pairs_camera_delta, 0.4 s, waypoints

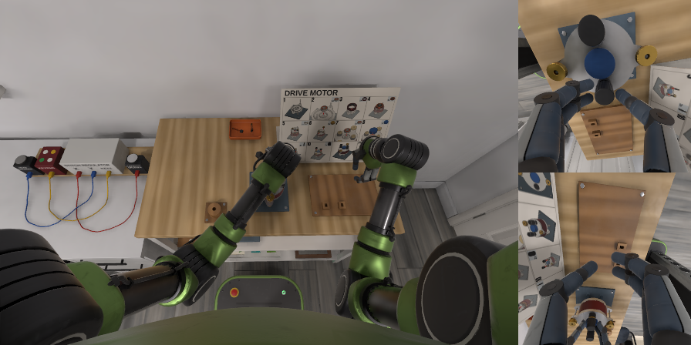R 323 -2 809, 0 47 88, 22 86 -46, 20, tips 0 -19 145, 12 18 147, -12 18 146. L 74 11 856, 0 46 89, 25 -86 45, 31, tips 0 24 146, 12 -23 146, -12 -23 147. Base. Head 0 62. Camera 1755, 0 -47 -88

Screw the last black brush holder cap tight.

R: position x=+0 y=+0 z=+0 grip=+1 thumb thumb_x=+0 thumb_y=-1 thumb_z=+0 index index_x=+0 index_y=+0 index_z=+0 middle middle_x=+0 middle_y=+0 middle_z=+0 | L: position x=-1 y=+0 z=-1 rotation rx=+0.0 ry=-13.1 rz=-24.8 grip=+1 thumb thumb_x=+0 thumb_y=-1 thumb_z=+0 index index_x=+0 index_y=+1 index_z=+0 middle middle_x=+0 middle_y=+0 middle_z=+0 | base forward=+0 left=+0 turn_left=+0.0
